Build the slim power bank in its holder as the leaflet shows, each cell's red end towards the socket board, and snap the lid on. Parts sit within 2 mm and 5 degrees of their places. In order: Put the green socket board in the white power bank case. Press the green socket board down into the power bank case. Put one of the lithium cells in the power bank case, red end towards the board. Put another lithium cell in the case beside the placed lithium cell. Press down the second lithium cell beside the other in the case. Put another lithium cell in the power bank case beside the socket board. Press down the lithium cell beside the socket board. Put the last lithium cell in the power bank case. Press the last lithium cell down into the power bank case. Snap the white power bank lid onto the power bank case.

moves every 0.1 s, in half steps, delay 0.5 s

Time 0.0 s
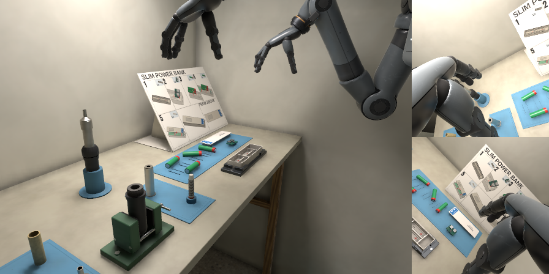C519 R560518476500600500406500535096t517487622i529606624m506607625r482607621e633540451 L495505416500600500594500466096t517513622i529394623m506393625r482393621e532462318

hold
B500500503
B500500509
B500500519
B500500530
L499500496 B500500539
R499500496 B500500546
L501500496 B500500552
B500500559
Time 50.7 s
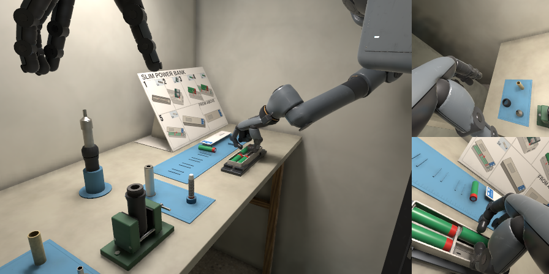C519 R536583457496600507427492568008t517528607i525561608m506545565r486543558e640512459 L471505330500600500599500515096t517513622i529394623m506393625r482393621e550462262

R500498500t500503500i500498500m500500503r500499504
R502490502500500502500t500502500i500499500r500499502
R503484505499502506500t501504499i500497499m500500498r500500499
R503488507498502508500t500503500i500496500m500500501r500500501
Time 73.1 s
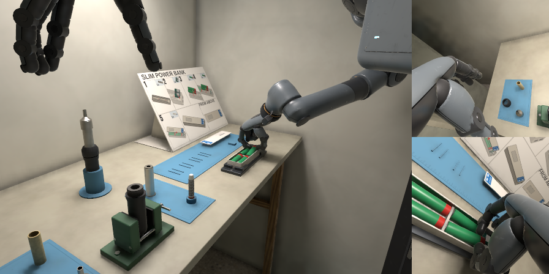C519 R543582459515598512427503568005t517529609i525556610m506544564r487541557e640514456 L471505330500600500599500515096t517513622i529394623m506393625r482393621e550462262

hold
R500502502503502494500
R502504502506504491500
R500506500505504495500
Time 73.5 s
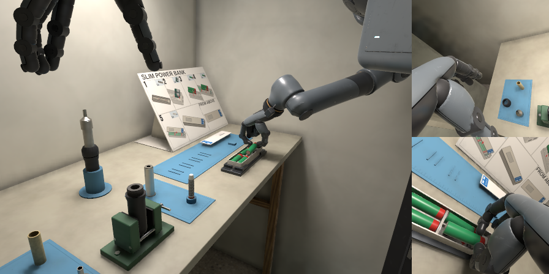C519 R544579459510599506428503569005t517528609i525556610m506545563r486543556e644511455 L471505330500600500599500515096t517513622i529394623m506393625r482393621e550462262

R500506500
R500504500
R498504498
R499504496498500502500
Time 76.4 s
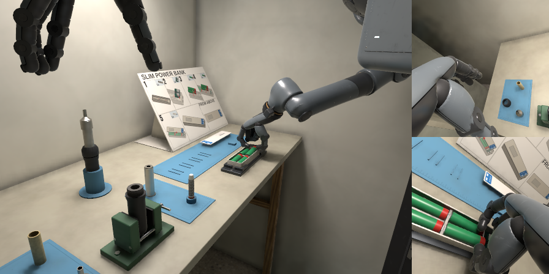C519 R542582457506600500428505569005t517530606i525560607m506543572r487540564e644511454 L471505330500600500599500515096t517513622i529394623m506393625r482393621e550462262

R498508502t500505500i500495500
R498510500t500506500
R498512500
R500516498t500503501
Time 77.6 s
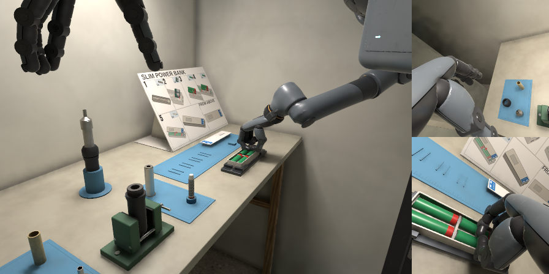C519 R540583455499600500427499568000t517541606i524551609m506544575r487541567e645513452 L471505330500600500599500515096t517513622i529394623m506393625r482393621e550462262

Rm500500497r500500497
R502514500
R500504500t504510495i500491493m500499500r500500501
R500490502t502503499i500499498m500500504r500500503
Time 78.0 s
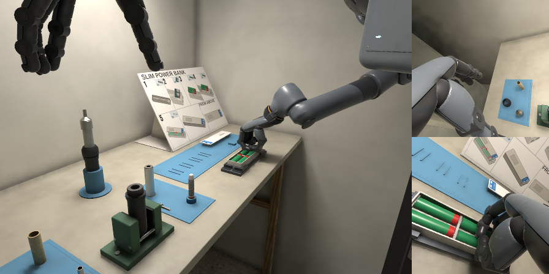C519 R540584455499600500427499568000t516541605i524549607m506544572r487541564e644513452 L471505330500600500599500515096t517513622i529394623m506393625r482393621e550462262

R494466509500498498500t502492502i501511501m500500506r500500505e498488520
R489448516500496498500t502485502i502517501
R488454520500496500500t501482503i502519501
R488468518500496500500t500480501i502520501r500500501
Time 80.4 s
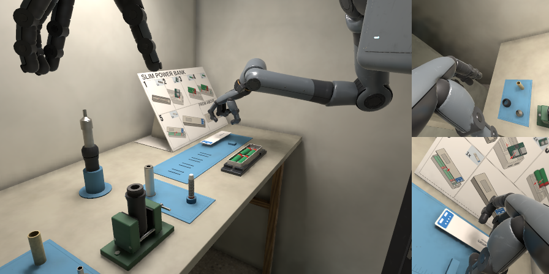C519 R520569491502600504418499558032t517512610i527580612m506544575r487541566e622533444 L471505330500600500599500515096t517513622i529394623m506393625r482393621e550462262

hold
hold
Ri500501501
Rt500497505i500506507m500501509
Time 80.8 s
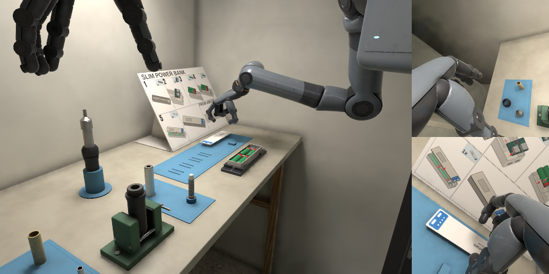C519 R519570496500600500415500553032t517512610i527580612m506544575r487541566e615537438 L471505330500600500599500515096t517513622i529394623m506393625r482393621e550462262

Rt499488511i501516512m500511530
Rt500479512i502520511m500540546
Rt500479506i501515505m500554539
Rm500551520
Rt500494499i500505499m500530503
Rm500514499
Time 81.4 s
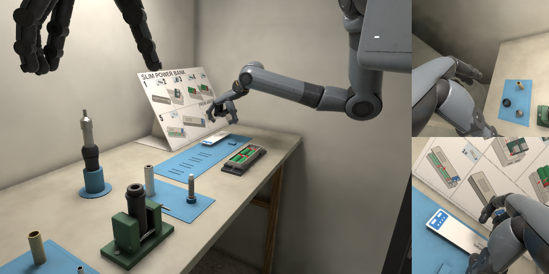C519 R519570496500600500416500554036t517511613i527584616m506544580r487541566e615537438 L471505330500600500599500515096t517513622i529394623m506393625r482393621e550462262

Rm500505499
hold
R497502504t500504501i500495501m500494500
R493508507t500510502i499490502m500488500e498498512
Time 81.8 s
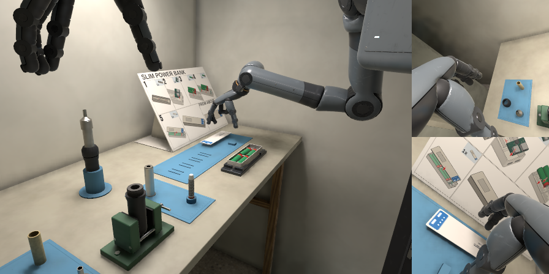C519 R519570496500600500416500554095t517489622i529602624m506599626r487541566e615537438 L471505330500600500599500515096t517513622i529394623m506393625r482393621e550462262

R486518508t500515501i499489501m500488500e502494523
R482528509t500515501i499488500m500488500e499494524
R482532509498500502500t500511500i499490500m500488500
R484532509t500511500i499489500m500488500
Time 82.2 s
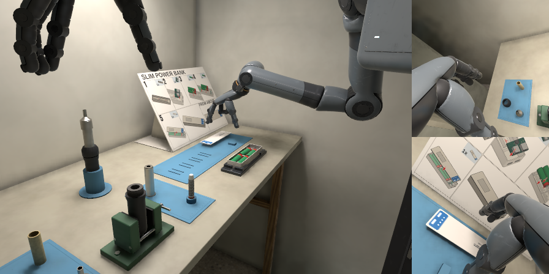C519 R519570496500600500416500554096t517487622i529606623m506607625r487541566e615537439 L471505330500600500599500515096t517513622i529394623m506393625r482393621e550462262

R489528506t500513500i499489500m500488500
R495518503t500512500i499489500m500489500
R500508500t500503500i499494500m500495500
Rt500502500i500495500m500496500
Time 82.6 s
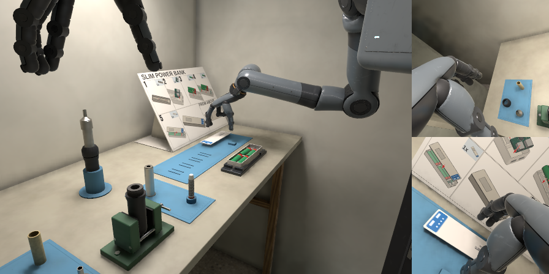C519 R515575498500600500416500554072t517503624i528591625m506592625r487541566e614536443 L471505330500600500599500515096t517513622i529394623m506393625r482393621e550462262

Rt500502500i500497500m500498500
R500500500t500506499i500496499m500496499
Rt500501500i500499500m500499500
R500502500t500501500
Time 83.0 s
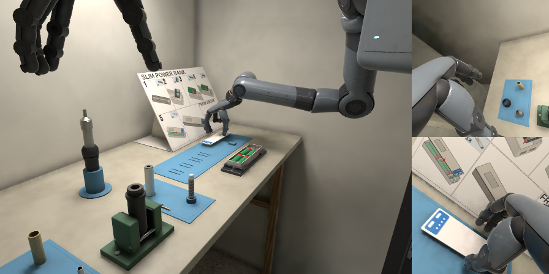C519 R513580499500600499416500554044t517517624i526578625m506577625r487541566e612536443 L471505330500600500599500515096t517513622i529394623m506393625r482393621e550462262

R497508504502498500500t500499500
R497512504
R500510502
R500510500
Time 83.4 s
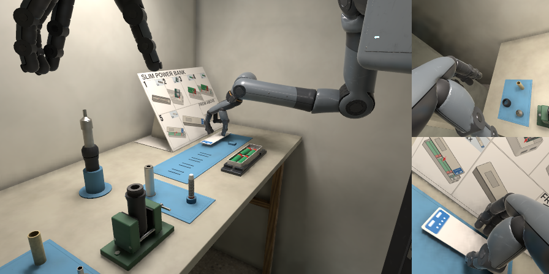C519 R514580499500600500416500554037t517520623i526574624m506574624r487541566e612536443 L471505330500600500599500515096t517513622i529394623m506393625r482393621e550462262

R500508500
R500506500
R502504500500500498500
hold
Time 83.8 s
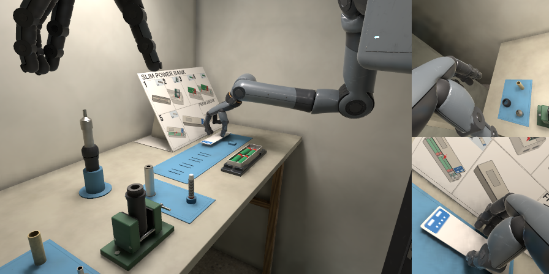C519 R513582499500600500415500553038t517519623i526575625m506574625r487541566e612536443 L471505330500600500599500515096t517513622i529394623m506393625r482393621e550462262

R500502500
Rt500505500i500499500
hold
R502500500
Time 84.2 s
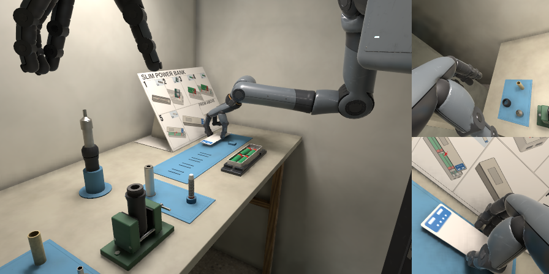C519 R513583499500600500415500553039t517519623i526575625m506574625r487541566e611537443 L471505330500600500599500515096t517513622i529394623m506393625r482393621e550462262

Rt500505500
Rt500504500
Rt500501500i500498500m500499500
Rt500505499i500496499m500497499r500500499
Rt501508498i500494499m500495499r500500497
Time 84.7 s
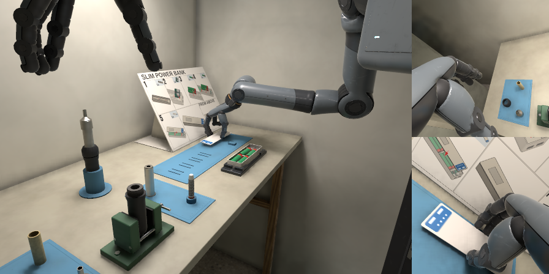C519 R513583499501600501415500553036t517522624i526575625m506575625r487541566e611537443 L471505330500600500599500515096t517513622i529394623m506393625r482393621e550462262

Rt501510498i500494499m500495499
Rt501511498i500494499m500495499r500500497
Rr500500497
R500498500
R498494500r500500497
R501484496
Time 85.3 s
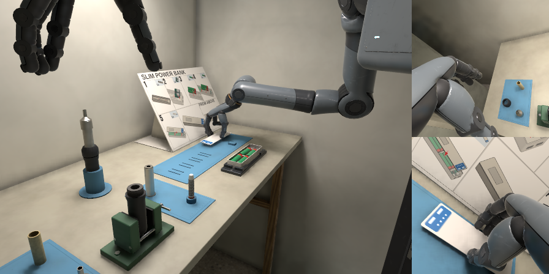C519 R513583499501600501415500553034t517523624i526574625m506573624r487541564e611537443 L471505330500600500599500515096t517513622i529394623m506393625r482393621e550462262

R506470491r500500497
R512462478500498500500e524492503
R516458460500494500500e542482512
R520462447500486500500r500501498e551478510
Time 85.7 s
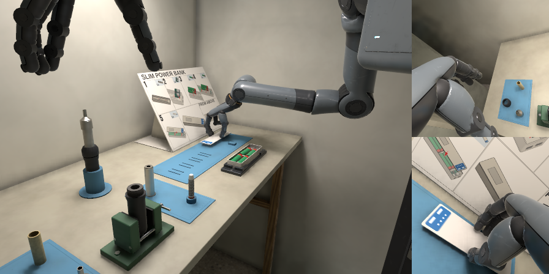C519 R513583499501600500415500553031t517525623i526571624m506573624r487541561e612537443 L471505330500600500599500515096t517513622i529394623m506393625r482393621e550462262

R526468440500470500500
R527476442500452500500
R524484450500436498500r500502499
R519490457500424498500
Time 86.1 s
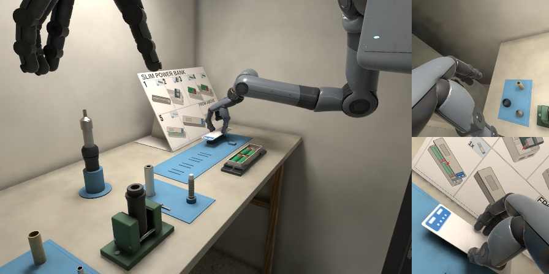C519 R516575494500600501414500551030t517525623i526571624m506573624r487541558e617534444 L471505330500600500599500515096t517513622i529394623m506393625r482393621e550462262

R515492462500418498500e524440576
R513494464500416500500e508444573
R513498464500418500500e495448568
R513498466500418500500e482456562
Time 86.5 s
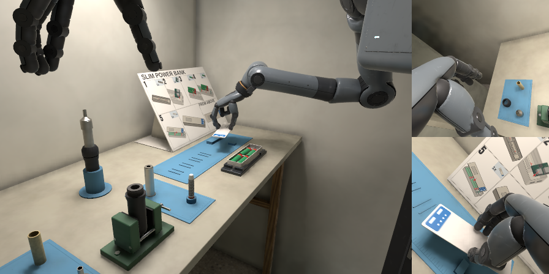C519 R521569482501600502402500520030t517525623i526571624m506573624r487542556e629527449 L471505330500600500599500515096t517513622i529394623m506393625r482393621e550462262

R514500468500416500500e471466556
R514500470500416500500e462474548
R512500470500416500500e457480543
R512500468500416500500
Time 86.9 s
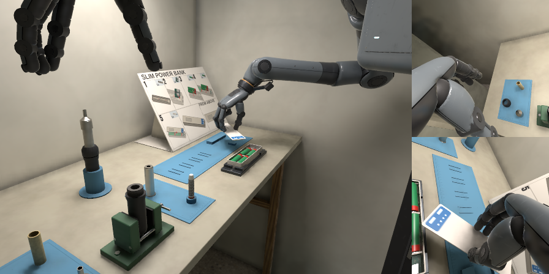C519 R525568473500600504409502459030t517525623i526571624m506573624r486543556e632514465 L471505330500600500599500515096t517513622i529394623m506393625r482393621e550462262

R514500468500418500500
R512502470500418502500
R512506468500418502500
R512506468500418502500
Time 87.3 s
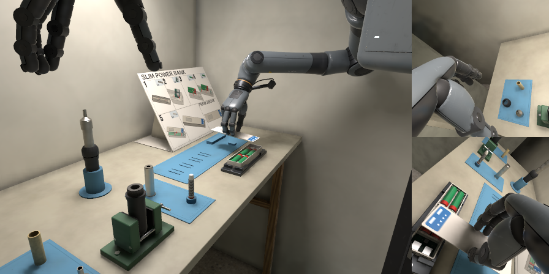C519 R528569466497600504451502413030t517525623i526571624m506573624r486543556e625508475 L471505330500600500599500515096t517513622i529394623m506393625r482393621e550462262

R512506470502418502500
R512508472500420502500
R509512473500426500500
R506514479500438500500
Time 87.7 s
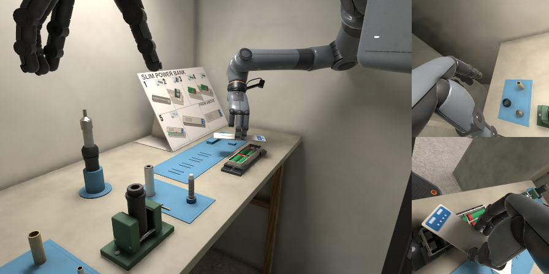C519 R531569460495600502504503400030t517525623i526571624m506573624r486543556e617506481 L471505330500600500599500515096t517513622i529394623m506393625r482393621e550462262

R505516485500452500500
R504516489500466500500
R503512494500482500500
R502508498500492500500
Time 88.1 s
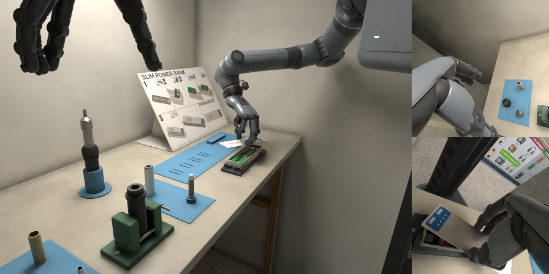C519 R534572452493600498567504426030t517525623i526571624m506573624r486543556e601503486 L471505330500600500599500515096t517513622i529394623m506393625r482393621e550462262

hold
hold
hold
R500502498498502498500
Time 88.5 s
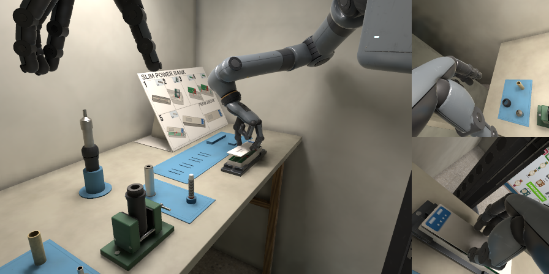C519 R535575449494600496585504447030t517525623i526571624m506573624r486543556e596503486 L471505330500600500599500515096t517513622i529394623m506393625r482393621e550462262

R501504496499502496500
R501506496
R500506500
R502504500498502500500
hold
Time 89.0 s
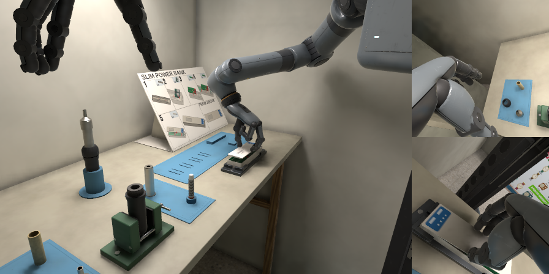C519 R535576449494600496585503448030t517525623i526571624m506573624r486543556e595503486 L471505330500600500599500515096t517513622i529394623m506393625r482393621e550462262

R502500500498502498500
R502500502499502496500
R501500504
R501500504498500498500
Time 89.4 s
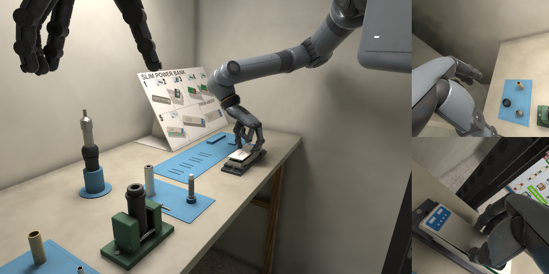C519 R535577449496600495585501447030t517525623i526571624m506573625r486543556e595504486 L471505330500600500599500515096t517513622i529394623m506393625r482393621e550462262

R502502502498498498500
R500504502503498496500
R498504500505500497500
R498506498507500495500
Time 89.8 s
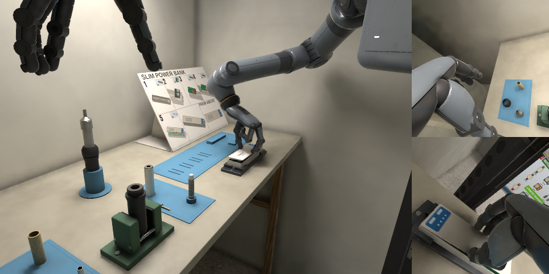C519 R536577449497600494584499446030t516525623i526571624m506573625r486543556e594504486 L471505330500600500599500515096t517513622i529394623m506393625r482393621e550462262

R498504498507500497500
R501504496505500497500
hold
hold
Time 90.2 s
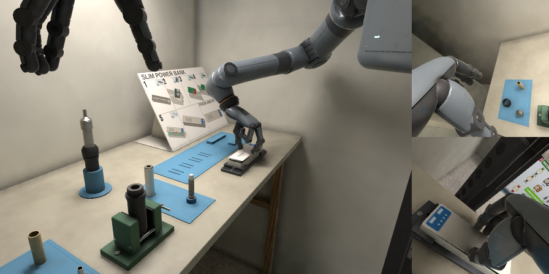C519 R536578450500600496584498446030t516525623i526571624m506573625r486543556e593505485 L471505330500600500599500515096t517513622i529394623m506393625r482393621e550462262

R500500500500500500500
hold
hold
hold
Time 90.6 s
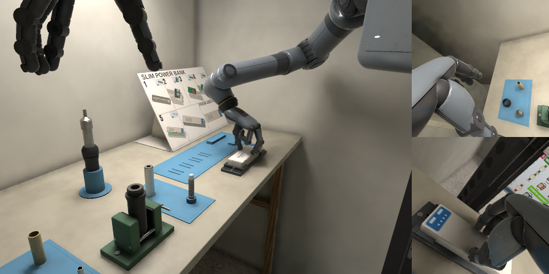C519 R535578449502600500584498446030t517525623i526571624m506573625r486543556e591505485 L471505330500600500599500515096t517513622i529394623m506393625r482393621e550462262

hold
Rt501505499i500498500m500497499r500499502
R500502500t500498500i500503500m500501500r500499505
Rt500492500i501506500m500504500r500497509
R500502498t500490500i501507500m500504500r500499507
Rt500489500r500499505
Rt500491500r500500503
Rt500496500r500499502
Rt500500501
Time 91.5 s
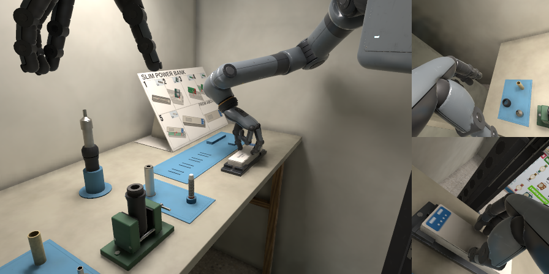C519 R535578449502600500584499446031t517525623i526572624m506574624r487542559e591505485 L471505330500600500599500515096t517513622i529394623m506393625r482393621e550462262

Rt500502500
R502498500t500502500
R500494500
R500492500t500502500i500499500m500498500e495486507
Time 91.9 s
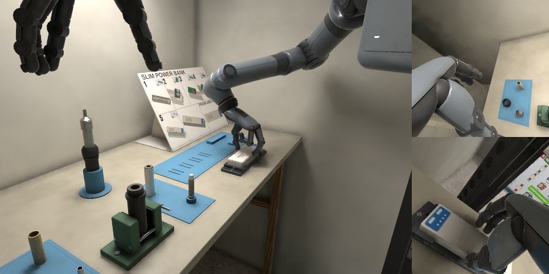C519 R535578449502600500584498446047t517514623i526578624m506578625r487541566e591506485 L471505330500600500599500515096t517513622i529394623m506393625r482393621e550462262

R500492500500498502500t500505500i500496500m500495500e496482509
R502492498499498504500
Rt500504500i500495500m500495500
Rt500504500i500496500m500495500
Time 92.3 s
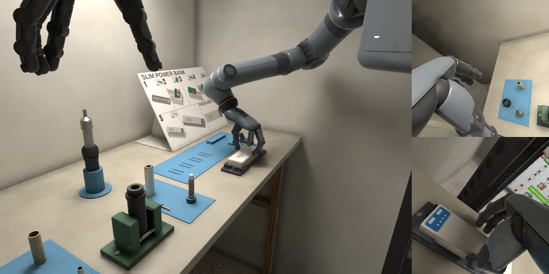C519 R535578449502600500584498446046t517515623i526578624m506578625r487540567e591505485 L471505330500600500599500515096t517513622i529394623m506393625r482393621e550462262

R500502500i500496500m500495500
Rt500504500i500496500m500495500
R500504498t500504500i500496500m500495500
R500506498t500504500i500496500m500495500
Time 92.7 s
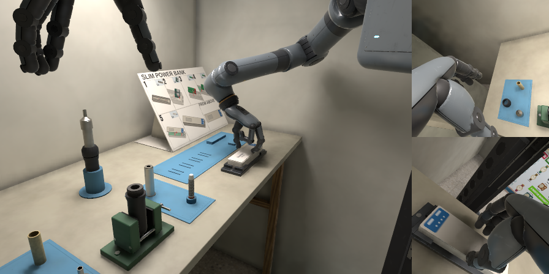C519 R536576449500600500585500447037t517520623i526574624m506573625r487540567e591503487 L471505330500600500599500515096t517513622i529394623m506393625r482393621e550462262

R500510500t500504500i500496500m500495500
R502514502t500504500i500496500m500495500
R502516500t500504500i500496500m500495500
R504522501t500504500i500496500m500495500
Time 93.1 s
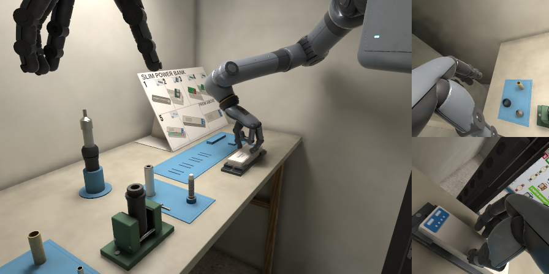C519 R536577449500600500585500447027t517524624i526569624m506566625r487540567e591503486 L471505330500600500599500515096t517513622i529394623m506393625r482393621e550462262

R502524500t500505500i500495500m500495500
R502526500t500506500m500495500
Rt500507500i499494500m500495500
R502528502t500508500i499494500m500495500
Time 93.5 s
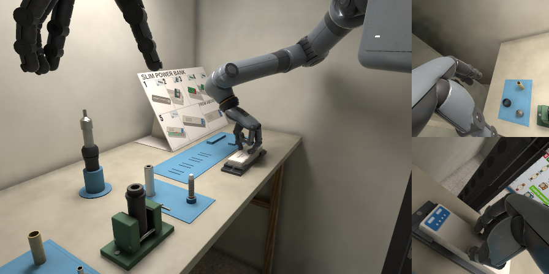C519 R535578449499600500585501447020t517526624i525565625m506560625r487540567e591503486 L471505330500600500599500515096t517513622i529394623m506393625r482393621e550462262

Rt500510499i499493500
Rt500512499i499492499
Rt500510498i500495499m500506500
R500522502t500512498i500494498
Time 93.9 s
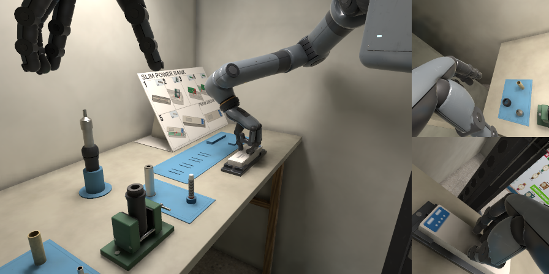C519 R536578449499600501585501447016t517526625i525564625m506554625r487540567e591503486 L472505330500600501599500515096t517513622i529394623m506393625r482393621e550462262

R500514502t500514497i499492498m500505500
R502490500t501508497i500497498m500507500
R509458494t501500497i501508499m500511500
R512424490t500485500i502517500m500516500e510456520
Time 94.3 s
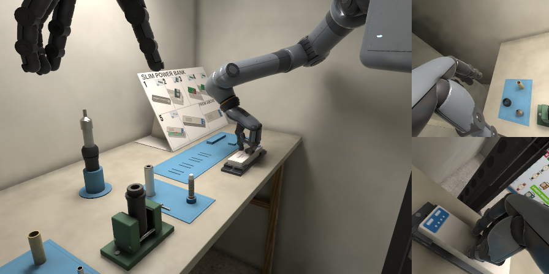C519 R536578449500600501585501447013t517527626i525562626m506552625r487540567e591503486 L472505330500600501599500515096t517513622i529394623m506393625r482393621e550462262

R516408489t500479501i502520501m500518500e505432527
R516408489500500500500t500477501i502520501m500518500e508436524
R516418493t500479500i502519500m500518500e511442518
R511438496t500480500i502518500m500518500e503444515
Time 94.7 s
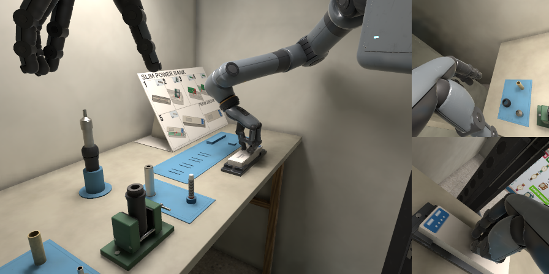C519 R536574449500600500585500447007t517536623i525559624m506562625r487540567e592501487 L470505331501600500599499515096t517513622i529394623m506393625r482393621e550462262

R507458495t500481500i502517500m500518500e498460508
R503478496t500483498i501514499m500518499
Rt500488498
Ri501505498
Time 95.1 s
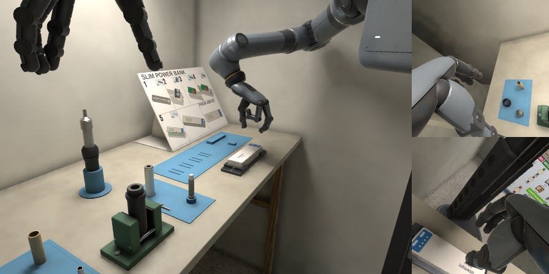C519 R540554446499600500585501447056t517511624i527584625m506584625r487540567e594488492 L471505330500600500599500515096t517513622i529394623m506393625r482393621e550462262

Rm500502500
hold
Ri500501500
hold
